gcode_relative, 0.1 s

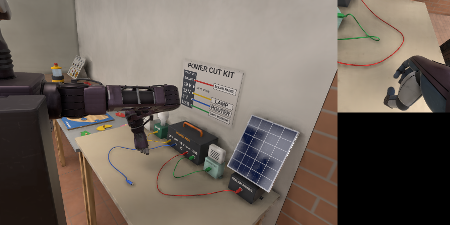R 287 -451 89, 36 -40 -85, -90 11 -43, 12, tips 14 22 90, 14 57 92, 6 36 62, -9 34 55, -18 33 50. Base. Camera -529 -227 639, 86 -34 -37, -34 -94 8

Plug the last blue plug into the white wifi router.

G91 G1 X-11.4 Y16.5 Z-4.1 A0.5 B1.9 C-4.9 S11.7
